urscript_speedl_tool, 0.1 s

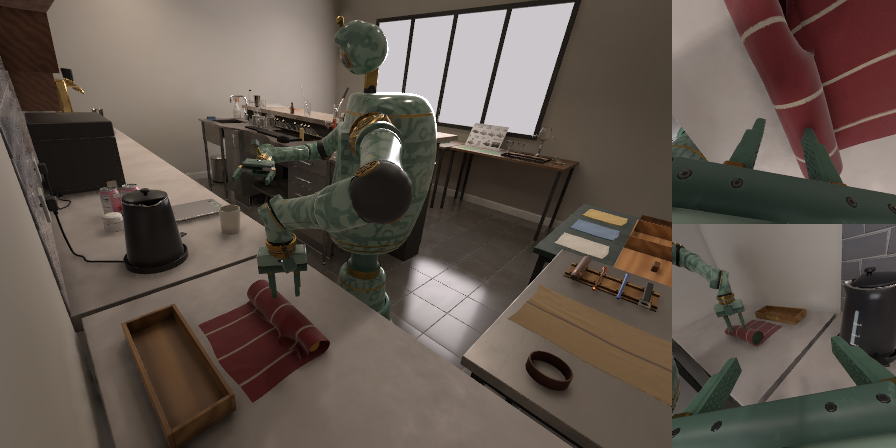R -285 334 1081, -10 21 -97, -100 -1 10, 110. L -96 478 634, 6 100 5, -99 7 -12, 45. Base. Camera 557, 2 41 91, 100 -6 0

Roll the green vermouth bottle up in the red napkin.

speedl(in_tool([0.000, 0.000, 0.000, 0.00, 0.00, 0.00]), a=5) # right
rq_move(1) # right
speedl(in_tool([0.060, 0.091, 0.013, -0.17, 0.08, 0.00]), a=5) # left
rq_move(150) # left
set_base([0.000, 0.000, 0.00])
